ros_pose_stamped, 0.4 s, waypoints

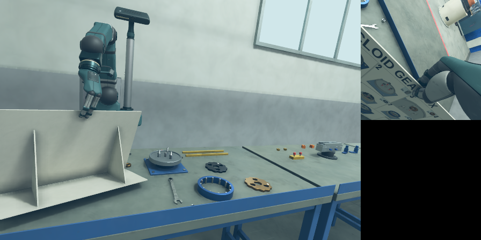R 558 -228 282, -18 -23 -96, 98 -3 -18, 0, tips 15 41 124, 20 52 125, 2 54 125. Base. Camera 1224 -369 404, -76 62 -18, 61 79 10
pose: {position: {x: 0.5584, y: -0.2281, z: 0.2819}, orientation: {x: 0.703, y: 0.696, z: -0.146, w: 0.020}}
gripper: {position: 0.0000}
thumb: {thumb_x: 0.0146, thumb_y: 0.0409, thumb_z: 0.1239}
index: {index_x: 0.0200, index_y: 0.0522, index_z: 0.1246}
middle: {middle_x: 0.0024, middle_y: 0.0544, middle_z: 0.1255}
base: {forward: 0.0000, left: 0.0000, turn_left: 0.000}

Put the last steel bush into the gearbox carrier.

pose: {position: {x: 0.5861, y: -0.2308, z: 0.2714}, orientation: {x: 0.706, y: 0.694, z: -0.142, w: 0.018}}
thumb: {thumb_x: 0.0196, thumb_y: 0.0679, thumb_z: 0.1110}
index: {index_x: 0.0200, index_y: 0.0354, index_z: 0.1166}
middle: {middle_x: 0.0044, middle_y: 0.0428, middle_z: 0.1189}
base: {forward: 0.0001, left: 0.0000, turn_left: 0.000}
